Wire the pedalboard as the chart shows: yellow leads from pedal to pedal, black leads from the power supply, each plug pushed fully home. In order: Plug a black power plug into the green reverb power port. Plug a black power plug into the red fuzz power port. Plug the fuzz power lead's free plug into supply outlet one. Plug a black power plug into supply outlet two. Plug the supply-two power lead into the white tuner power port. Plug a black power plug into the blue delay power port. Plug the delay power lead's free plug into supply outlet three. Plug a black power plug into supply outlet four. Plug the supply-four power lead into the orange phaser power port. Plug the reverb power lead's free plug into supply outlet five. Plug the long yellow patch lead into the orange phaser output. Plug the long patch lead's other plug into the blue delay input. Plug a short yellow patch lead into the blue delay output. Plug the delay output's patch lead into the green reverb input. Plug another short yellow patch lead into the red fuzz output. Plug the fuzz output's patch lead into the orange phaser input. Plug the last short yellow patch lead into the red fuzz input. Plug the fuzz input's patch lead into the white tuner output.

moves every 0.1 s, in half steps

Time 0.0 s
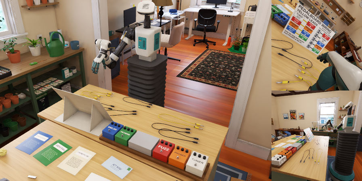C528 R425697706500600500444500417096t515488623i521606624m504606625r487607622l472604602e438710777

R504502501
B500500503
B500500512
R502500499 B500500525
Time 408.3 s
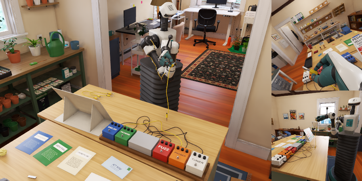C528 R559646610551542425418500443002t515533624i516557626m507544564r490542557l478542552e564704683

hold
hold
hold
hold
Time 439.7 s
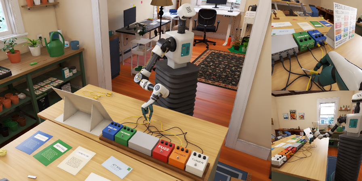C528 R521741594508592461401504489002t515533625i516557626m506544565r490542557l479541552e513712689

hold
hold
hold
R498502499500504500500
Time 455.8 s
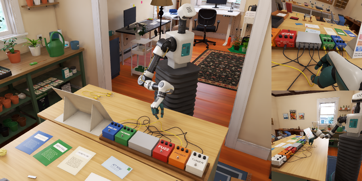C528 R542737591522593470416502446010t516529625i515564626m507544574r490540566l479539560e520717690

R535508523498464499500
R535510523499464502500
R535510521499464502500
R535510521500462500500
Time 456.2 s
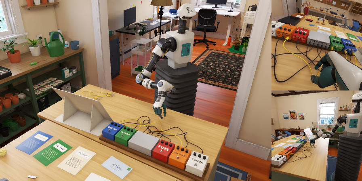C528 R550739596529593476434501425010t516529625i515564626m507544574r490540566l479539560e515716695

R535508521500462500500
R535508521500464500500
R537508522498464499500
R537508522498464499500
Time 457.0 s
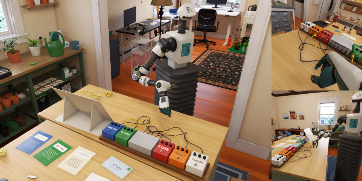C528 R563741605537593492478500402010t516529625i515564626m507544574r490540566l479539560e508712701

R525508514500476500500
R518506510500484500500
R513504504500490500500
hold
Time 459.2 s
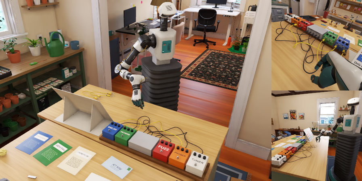C528 R510742634536593490474500404010t516529625i515564626m507544574r490540566l479539560e466711736

B469476479
B472478482
B476482485
B481485488
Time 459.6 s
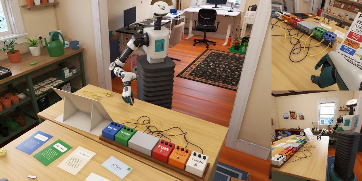C528 R491742646536593488469500405010t516529625i515564626m507544574r490540566l479539560e453712749

B486489491
B491493494
hold
B498497498
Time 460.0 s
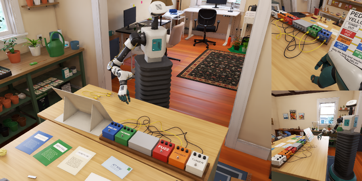C528 R485742650536593488467500406010t516529625i515564626m507544574r490540566l479539560e449712754

B495493496
B490488492
B486483489
B482478486
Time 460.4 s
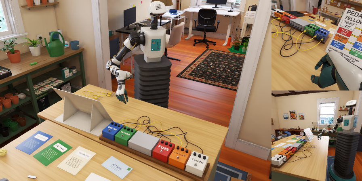C528 R478742653535593487465500406010t516529625i515564626m507544574r490540566l479539560e443711758

B479475484
B476472481
B474469480
B473467478
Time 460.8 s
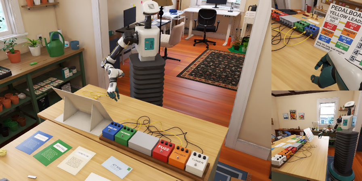C528 R459742663534593485460500408010t516529625i515564626m507544574r490540566l479539560e430711770

B472467478
B472466477
B472466478
B472466478
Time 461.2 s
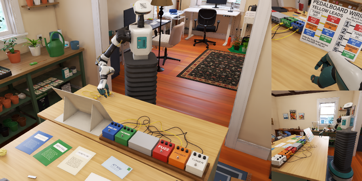C528 R437742677533593483454500411010t516529625i515564626m507544574r490540566l479539560e414711786

B473469479
B475470480
B479474483
B482477485
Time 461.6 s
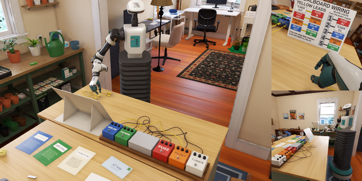C528 R419742690533593481450500413010t516529625i515564626m507544574r490540566l479539560e402711800

B485482488
B488486491
B492490494
hold
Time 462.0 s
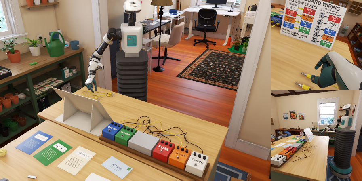C528 R408742698532593480447500415010t516529625i515564626m507544574r490540566l479539560e396712807

hold
hold
hold
hold
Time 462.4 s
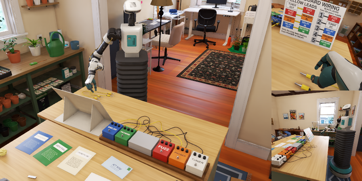C528 R408742698532593480447500415010t516529625i515564626m507544574r490540566l479539560e395711808

hold
R502504501t500498500i500502500
R504508499
R505512497
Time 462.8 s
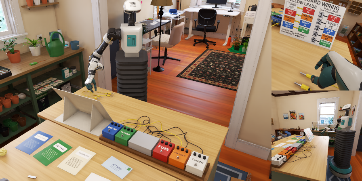C528 R408742698532593480447500415011t515528625i515565626m507544574r490540566l479539560e396712808

R505518497
R503522497
R503526497
R503526497
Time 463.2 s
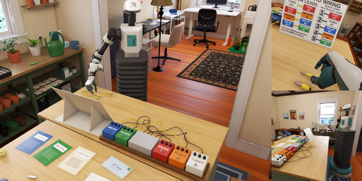C528 R408746698532593480447500415012t515527625i515565626m507544574r490540566l479539560e399714808

R503526497
R503526497
R503526497
R505526497501500498500
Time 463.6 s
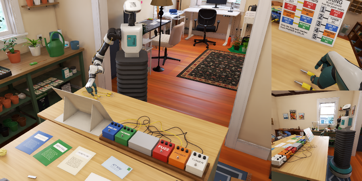C528 R409751697532593480447500415012t515527625i515565626m507544574r490540566l479539560e403717808

R505526497
R505528497
R503526497
R505524497
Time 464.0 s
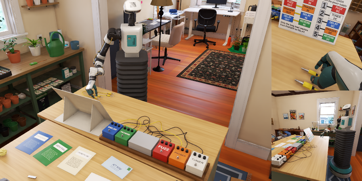C528 R409756697533592481447501415012t515527625i515565626m507544574r490540566l479539560e406719808

R505520497
R504516499
R502510499
R502506499
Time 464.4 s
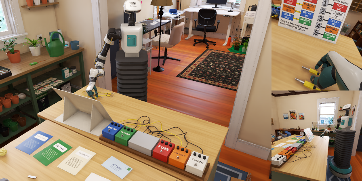C528 R409758697533592481447501415012t515527625i515565626m507544574r490540566l479539560e408720808

hold
hold
Rt499506500i500495500
hold
Rt500507500i501494500
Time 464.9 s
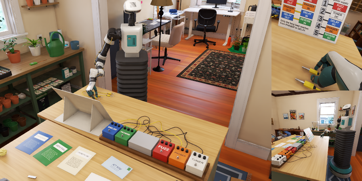C528 R410758697533592481447501415008t516530625i515561626m507544574r490540566l479539560e408720807

Rt500507500i501494500
R501506498t500507499i501494500
Rt499507499
Rt499506498i500495498
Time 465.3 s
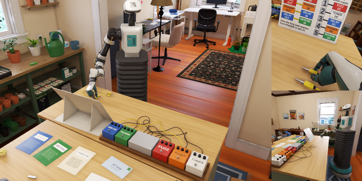C528 R409758697533592481447501415003t516533625i516558626m507544574r490540566l479539560e408720807

Rt499510497i501491497m500499498r500501498l500500498
R502502499t500515495i502487495m500500497r500500497
R502498499t501518494i503484494l500500497
R502492499m500500497r500500497
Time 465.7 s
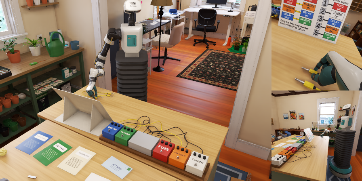C528 R410758697533593481447501415001t515534625i516557626m507544571r490540564l479539558e408720807

R502486499t501513496i502488496m500500497r500500497l501500498
R502482499t500509497i501492497m500500497r500500497l501501498
R502482499m500500497r500500497l500501498
R502482499m500500497l500500498
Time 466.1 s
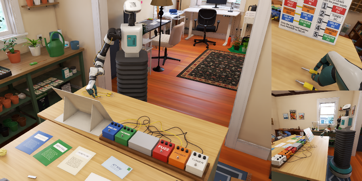C528 R410754696533593481447501415002t515534625i516558626m507544567r490540560l479540554e406719807

R502482499i501491497m500500497r500501498l500500498
R502486499
R502490501
Rt501509498r499501499l500501499
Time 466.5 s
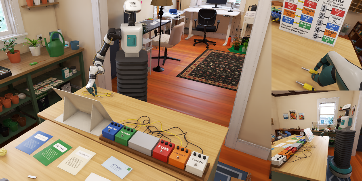C528 R410751696533593481447501415002t515534625i516558626m507544565r491541558l479540553e405718807

hold
hold
hold
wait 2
R503504497
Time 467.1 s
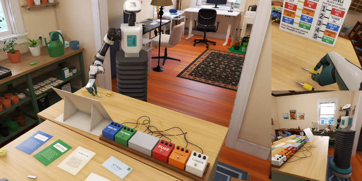C528 R410751697533593481447501415002t515534625i516558626m507544565r490542558l479541552e404718807

hold
hold
hold
R501494498
R501482496
